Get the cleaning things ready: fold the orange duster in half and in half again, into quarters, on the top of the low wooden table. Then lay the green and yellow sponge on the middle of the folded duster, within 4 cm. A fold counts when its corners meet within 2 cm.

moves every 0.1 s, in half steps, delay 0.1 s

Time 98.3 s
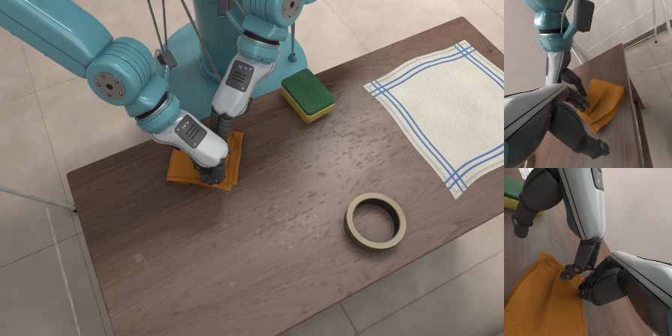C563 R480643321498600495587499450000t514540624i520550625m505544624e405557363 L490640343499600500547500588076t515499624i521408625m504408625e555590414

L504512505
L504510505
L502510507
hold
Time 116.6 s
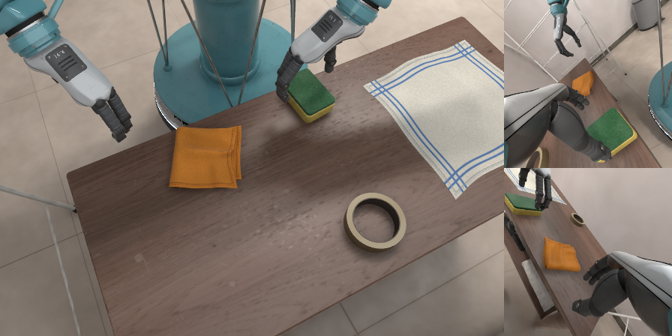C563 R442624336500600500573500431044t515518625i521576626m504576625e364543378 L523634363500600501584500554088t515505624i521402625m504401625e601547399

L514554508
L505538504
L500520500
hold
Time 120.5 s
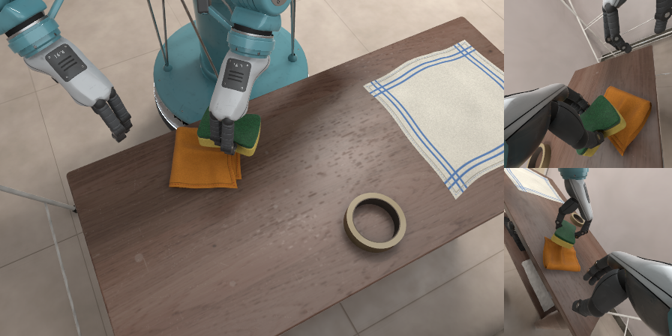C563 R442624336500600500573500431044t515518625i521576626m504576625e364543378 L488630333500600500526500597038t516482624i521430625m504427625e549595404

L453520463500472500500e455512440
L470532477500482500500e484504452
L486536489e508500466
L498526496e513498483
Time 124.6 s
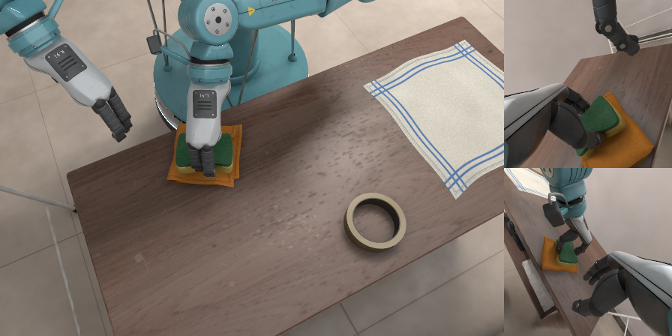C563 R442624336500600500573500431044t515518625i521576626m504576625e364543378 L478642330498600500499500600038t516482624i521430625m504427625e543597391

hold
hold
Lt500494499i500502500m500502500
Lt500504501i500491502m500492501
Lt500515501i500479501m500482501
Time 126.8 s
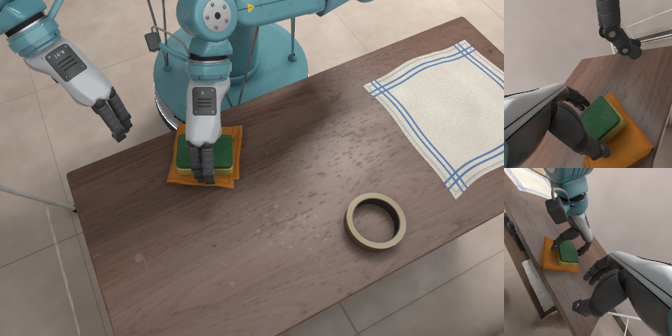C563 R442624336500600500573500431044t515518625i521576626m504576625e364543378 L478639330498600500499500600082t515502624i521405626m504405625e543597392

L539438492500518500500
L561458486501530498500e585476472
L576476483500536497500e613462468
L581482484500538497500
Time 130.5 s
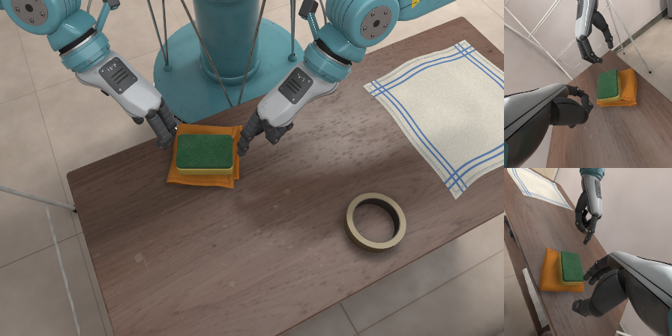C563 R459628333499600500578500438044t515518625i521576626m504576625e377548369 L509630331500600499580500560000t533422595i529390621m505460564e592563375

R556514493498494499500 L509518517501536498500
R553520493498494499500 L509518517503538500500
R548524494500496500500 L509520515502536501500
R539522492500498500500 L504532511499530502500
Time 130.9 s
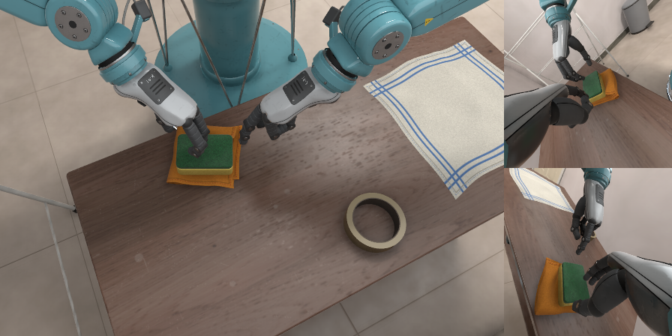C563 R471631332500600500581500441044t515518625i521576626m504576625e387551365 L511633334500600500593500536000t533422595i529390621m505460564e594556368

R532520494 L501544508500522500500
R524520496 L496548505500512500500
R518518496 L494544501
R511510499 L494526501
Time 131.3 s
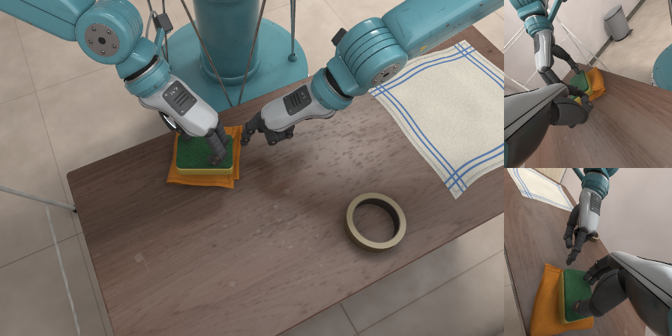C563 R477636330500600500581500441044t515518625i521576626m504576625e395555364 L511643336500600499597500524000t533422595i529390621m505460564e592558365

hold
R500500500
hold
hold
R500502500 L500504500
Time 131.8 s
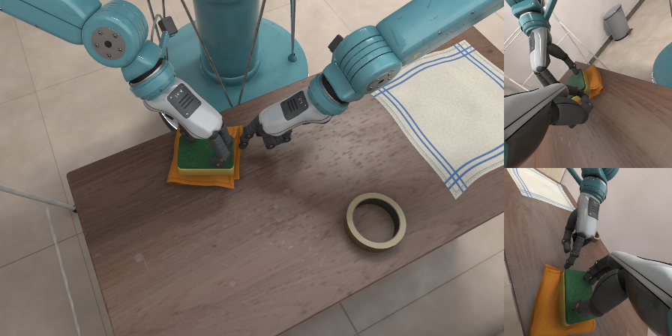C563 R478636330500600500581500441044t515517625i521576626m504576625e397556364 L510645336500600499597500524000t533422595i529390621m505460564e591561366

R500506500 L497508500
R500510500 L496512499
R500510500 L496514499
R500508500 L497510500
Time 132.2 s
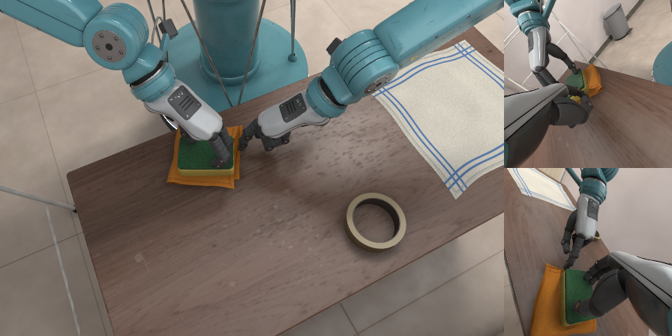C563 R478638330500600500581500441044t515517625i521576626m504576625e397556364 L510647336500600499597500524000t533422595i529390621m505460564e590562366

Rt501500499 L497506500
hold
L500502500
L500502500
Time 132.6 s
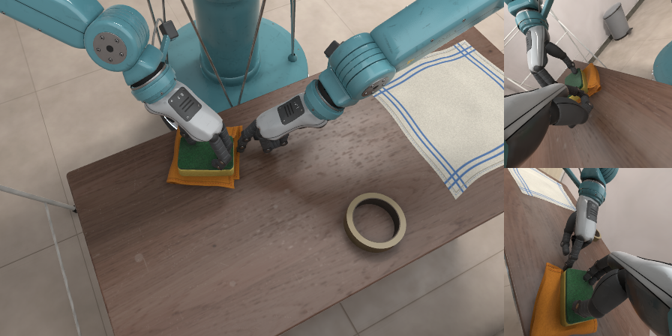C563 R478638330500600500581500441044t515517624i521576626m504576625e397557364 L509648336500600499597500524000t533422595i529390621m505460564e589563366

hold
L500502500
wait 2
L500498500i500501501
Rt500501501i500501500 L500496500
L497496500
L496500499
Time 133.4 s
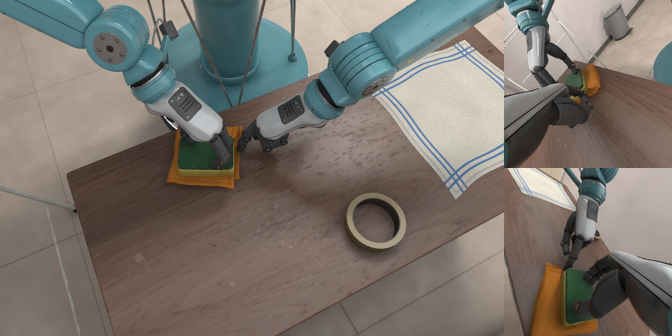C563 R478638330500600500581500441044t515517624i521576626m504576625e397557364 L509647336500600499597500524000t533422595i529390622m505460564e589563366

L496502499
L498504499i500499499
hold
hold
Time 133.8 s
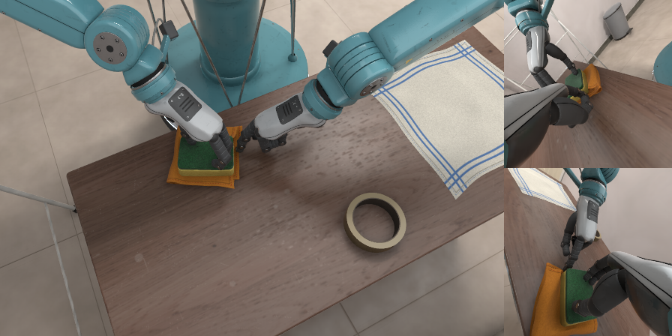C563 R478638330500600500581500441044t515517625i521576625m504576625e397557364 L509647336500600499597500524000t533422595i529391622m505460564e589563366

R499502502 L500502500
R499500504
R501502506i501500499
R501502506t500500499
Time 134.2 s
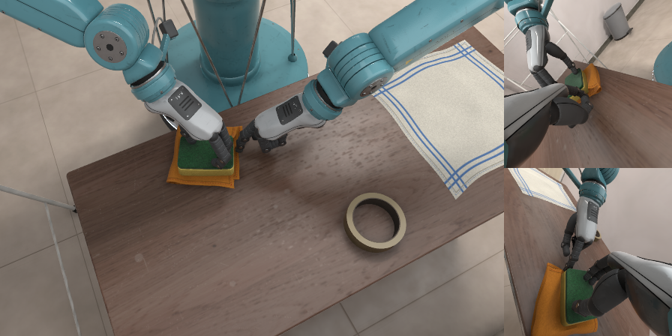C563 R478638331500600500581500441044t515518625i521577625m504577625e397557364 L509648336500600499597500524000t533422595i529390621m505460564e589564366

R501502506
R501502506500498500500
Ri500500501
Rm500499500
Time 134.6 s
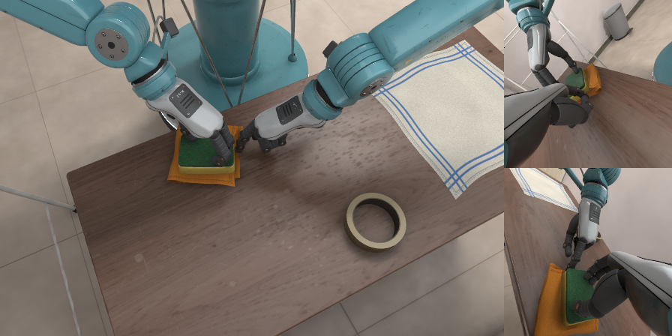C563 R479638332500600500581500442044t515517624i522576625m504577625e397557365 L509648336500600499597500524000t533422595i529390621m505460564e589564366

hold
Ri499500500
hold
Rt500500501
Rm500500501
L502496501
L504488501
R501502498 L517474498
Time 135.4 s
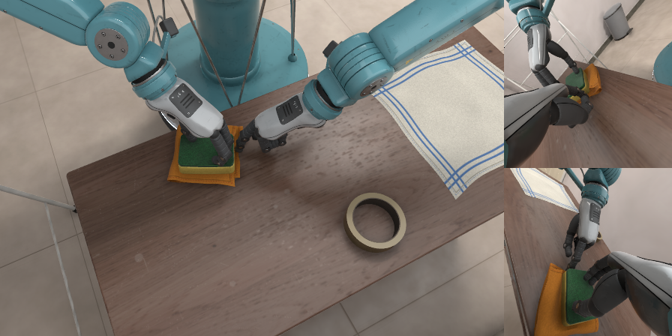C563 R479638332500600500581500442044t515517625i521576625m504576626e397557364 L509647336500600499597500524000t533422595i529390621m505460564e589563366

R503502492 L535460497
R503500490t501500500 L556454496
R504500488i501500500m500500499 L572454492
R504502488 L575462492
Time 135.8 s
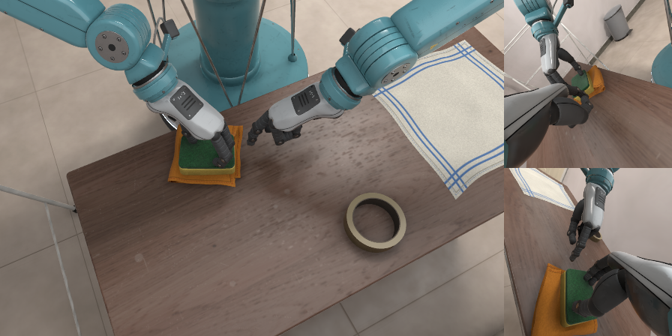C563 R479638331500600500581500442044t515517625i521576625m504576626e397557364 L516640336500600499597500524000t533422595i529390621m505460564e594553365

R506502489m500501499 L568474494
R503502492 L550484494
Rt500501499
L506500499
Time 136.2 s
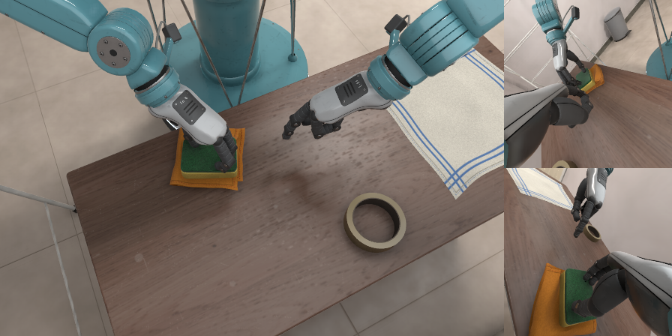C563 R480638329500600500581500442044t516517625i522576625m504576625e399556363 L530634334500600499597500524000t533422595i529390621m505460564e599536362

Ri500501501
Rm500501501
hold
Rt499501500i499500500 Lt500503504i499501501m500500502
R501502498 Lt498519518i497501501m500501517
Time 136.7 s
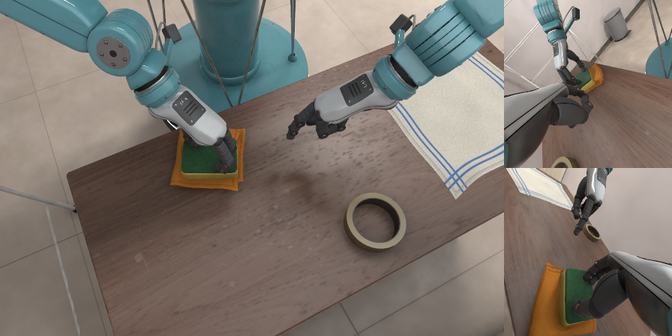C563 R480638329500600500581500442044t516517624i522576626m504577625e399556363 L531634334500600499597500524000t533422595i529390621m505460564e599535362

Lt492554531i495503502m500484546
Lt488578524i494504502m499456556
Rt500501501m500499500 Lt486568510i495504502m499436541
Lt489543498i497502501m499449516
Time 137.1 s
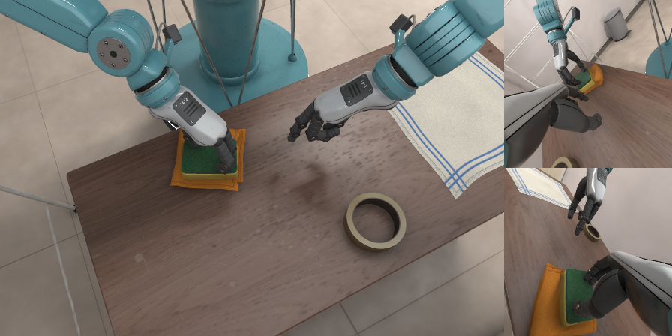C563 R480638328500600500581500442044t515517624i521576626m504577625e400556363 L530634334500600499597500524034t527469625i524392623m505447610e599535362

hold
Ri500501499 Lt497507498m500490499
hold
R500498500t500498500i501505500m500504500 L501500498500496500500t499493501i500509502m500504500
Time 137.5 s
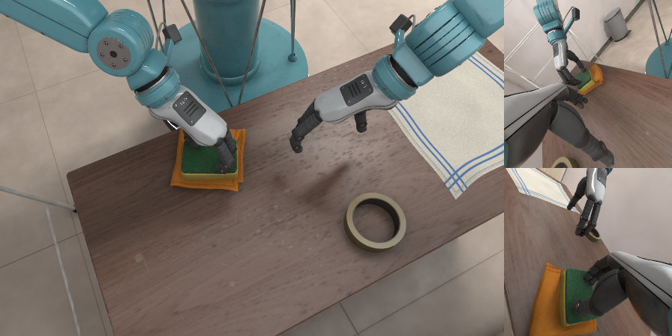C563 R480638328500600500581500442043t515517625i521576626m504576625e400556363 L530634334500600499597500524096t516511623i521394624m504396626e599535362

R500492500t500491500i501511500m500511500 L501498498501486498500t500486501i500515501m500511500
R500484500t500483499i500518499m500518499 L500498497501478498500t500485501i500515501m500512500
R498482499t500476498i500522498m500519499 L498498499500474500500t500488500i500511500m500511500
R500484497500508500500t500483499i500512500m500512500 L500498497502472501500t500489500i500505500m500512500
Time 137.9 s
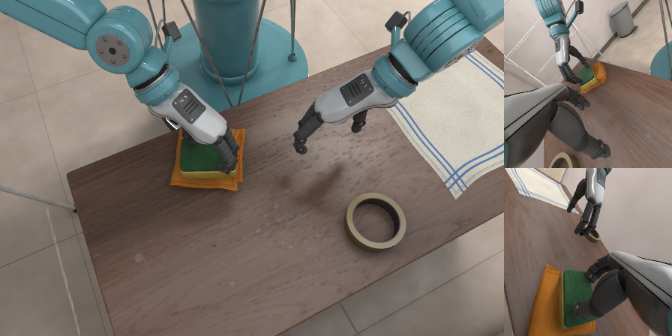C563 R480636329500600500581500442062t515509625i522587625m504586625e399555363 L531633334501600500595499532078t516499625i521409625m504404625e599535362

R501490498500528500500t500494500i500503501m500505500 L501498498502472501500t500494500i500505500m500511500
R500496500500544500500 L500498497500472500500t500495500i500504500m500505500
R500500500500544500500t500503500 L500498497499472502500t500499500i500501500m500500499
R500500497500540500500t500502500 L500498497499472502500t500495500i500503500m500501500
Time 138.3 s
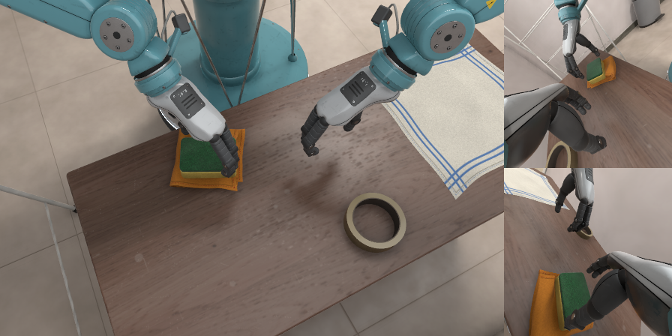C563 R480634328500600500570500429088t515495624i521598625m504598625e398559365 L531633333501600501586499550059t515490624i521416625m504416626e600535364

R501500498500536500500 L500498497500472500500t500501500i501500500m500501500
R500500500500536500500 L499496494500472500500t500497500i500503500m500502500
R500500500500536500500 L501496496500474500500t500501500i500501500
R500500500499536502500 L501498498500474500500m500501500
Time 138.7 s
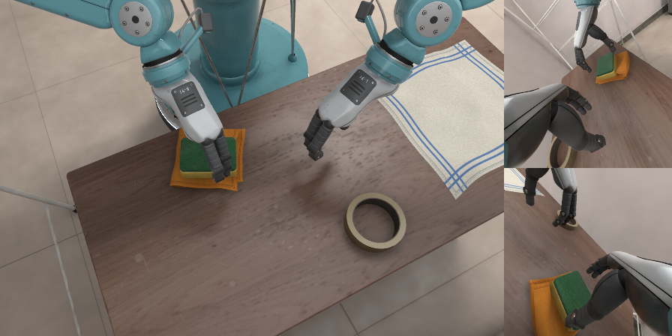C563 R480634328500600501547501412086t515496624i521598625m504598625e400565368 L530632332500600500574500567056t515488625i521417625m504417625e601537368

R500500500499536502500 L500500497500472500500
R500500500500536500500e524508501 L500498497500472500500
R501500498500534500500e526498492 L500498497500474500500
R500500500499530502500e523494493 L500498500500478500500
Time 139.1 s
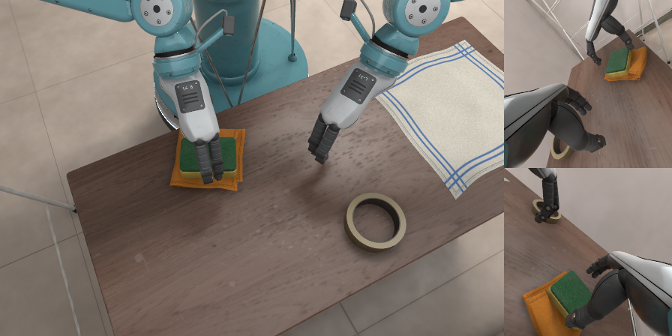C563 R480634328500600501522501402086t515496624i521598625m504598625e405569370 L531632332500600500559500580055t515488624i521418625m504418625e601541373

R500500500
R500500500500504500500 L500500500
hold
hold
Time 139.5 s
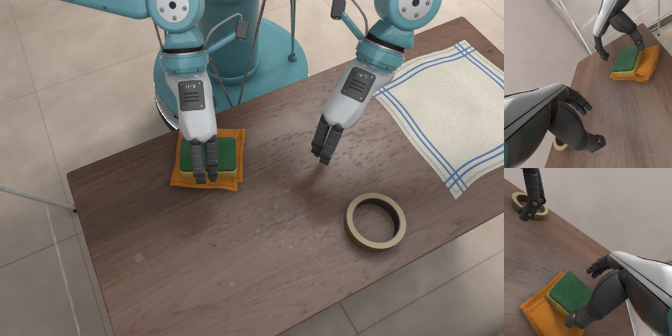C563 R480634328500600500509500400086t515496624i521598625m504598625e408568369 L531632332500600500551500586055t515488624i521418625m504418625e601544376

R500518503500504500500e507498498
R502534504500506500500e515498497
R503538502e517500498
R502532501e511500499
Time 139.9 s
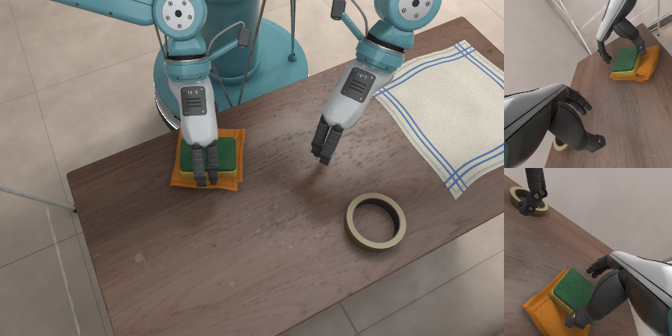C563 R480639328500600500506500400086t515496624i521598625m504598625e410568369 L531632332500600500551500586055t515488624i521418625m504418625e601544375

R499518502e506500499
Re501498498
R500500500
hold
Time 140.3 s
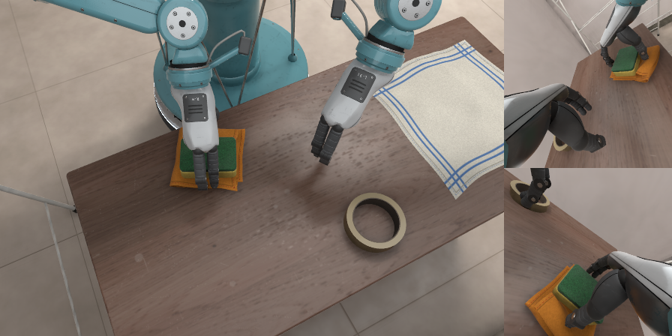C563 R480642328500600500506500400086t515496624i521598625m504598625e411568368 L531632332500600500551500586055t515488624i521418625m504418625e601544375

hold
Rt500507500i500495500m500494500
Rt500512500i500489500m500488500
Rt500513500i500489500m500488500
Rt500512500i500489500m500488500
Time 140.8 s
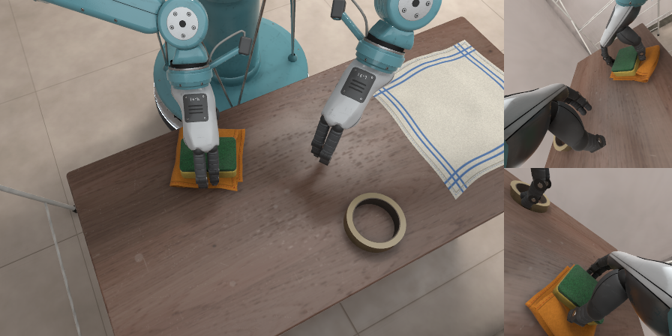C563 R480642328500600500506500400070t515505624i521590626m504590625e411568368 L531632332500600500551500586055t515488624i521418625m504418625e601544375

Rt500512500i500489500m500488500
Rt500511500i500488500m500488500
Rt500501500i500496500m500497500
Rt500504500i500498500m500499500
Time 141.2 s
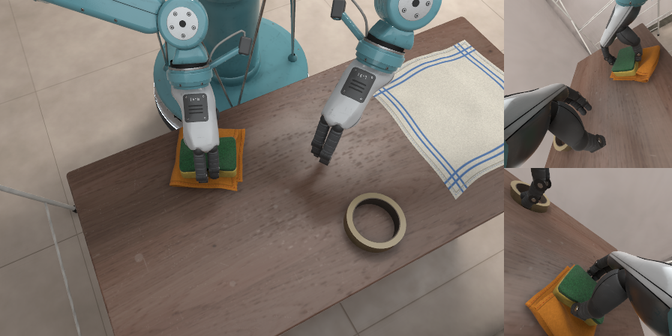C563 R480642329500600500506500400050t515513625i521579626m504578625e411568368 L531632332500600500551500586055t515488624i521418625m504418625e601544375

Rt501509499i500496499m500498499
Rt501511499
hold
Rt500509499i500495499m500496499
Rm500496500
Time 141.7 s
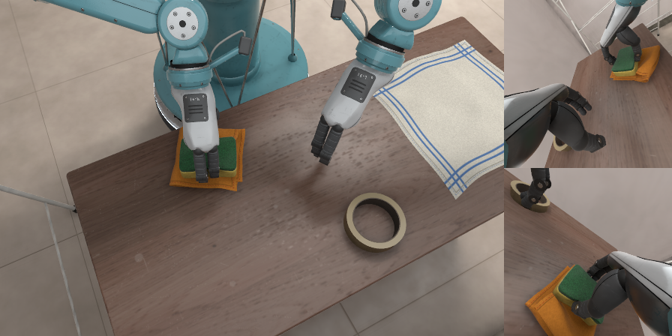C563 R480642329500600500506500400047t515515624i521578625m504578625e411568368 L531632332500600500551500586055t515488624i521418625m504418625e601544375

hold
Ri500496500
R500496500t501508499i500495500 Lt500498500i500503500m500503500
R500480500m500496499e492500501 Lt500492500i500508500m500508500
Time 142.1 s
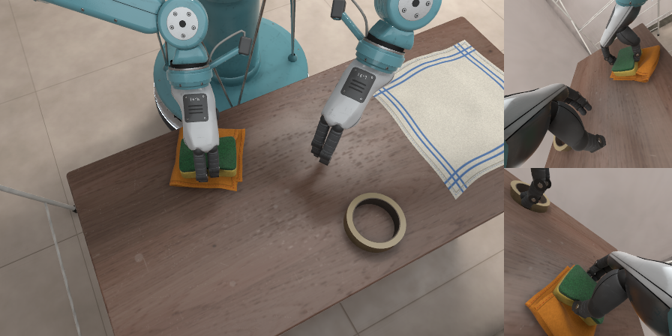C563 R480642329500600500506500400045t515517624i521577625m504577625e411568368 L531632332500600500551500586055t515488624i521418625m504418625e601544375

R494460501e480502503 Lt500488500i500512500m500512500
R469452501500492500500e450494502 Lt500489500i500510500m500511500
R440456499500484500500 L497500500500498500500t500497500i500502500m500501500
R414470500500476500500 L479500504500492500500i500502500m500501500
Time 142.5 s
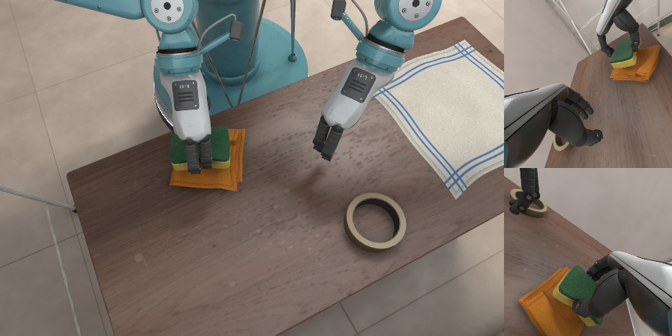C563 R476634329500600500510500400043t515517624i521576625m504576625e406567369 L530632332500600500551500586032t516477625i521430626m504430625e601544375

R403486501500472500500 L458502508498484499500t499500500m500501500
R398494502500472500500i499495500 L440502512498480499500t500495499i500505499m500503499
R399496503500472500500e399466536 L429502513500476500500t500498500i500501500m500502500
R414496504500476500500t500508499e418470538 L422502516500474500500t500497500i500502500
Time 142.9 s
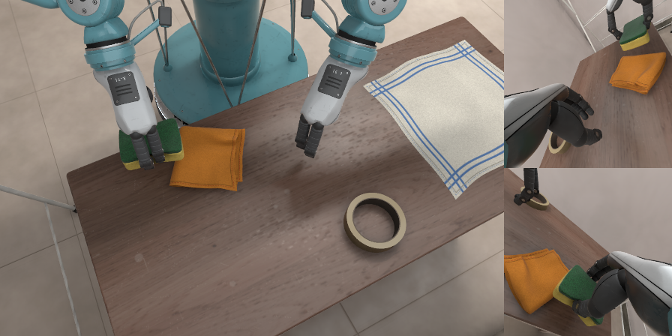C563 R455631329500600499529500404043t515517624i521575626m504576625e384559371 L521632334500600500541500591028t515475624i521433625m504431625e597557381

R433496501501480498500m500496499e441472528 L421504514500474500500t500494499i500504499m500502500
R463498499m500496500 L421506514500474500500t499500500i500499500m500501500
Ri500495499 L423510511498474499500t500502500i500498500e401586527
L425516508498476499500m500499500e401570520
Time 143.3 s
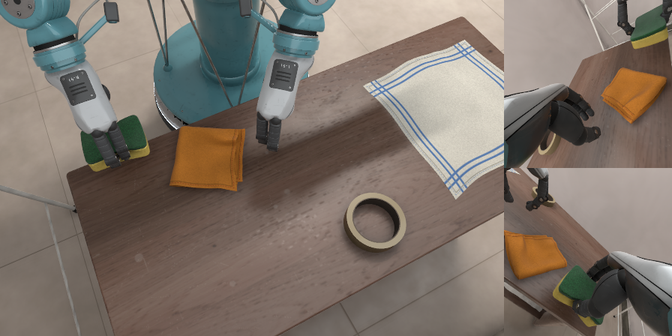C563 R444630329501600500540500408042t515518624i521575626m504575625e371554377 L504633337500600500522500598024t515472624i521434625m504432625e580580390

Rt501508499m500496499 L429522503500478500500e407554516
R500500500 L443520502500482500500
L459516501500488500500
L477510500
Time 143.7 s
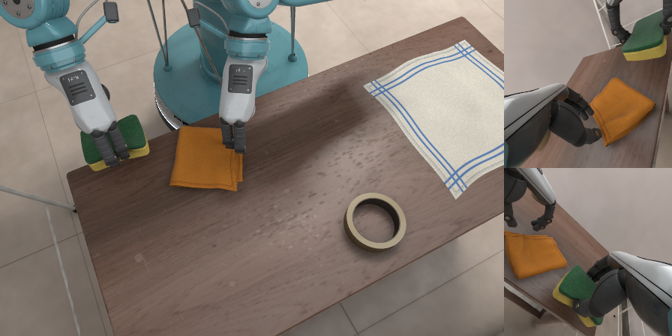C563 R444630329501600500540500408041t515518624i521574625m504574625e371554377 L491637337501600500507500600028t515475624i521432625m504431625e560592394

hold
hold
hold
L499508502504512501500
L495516504508522499500
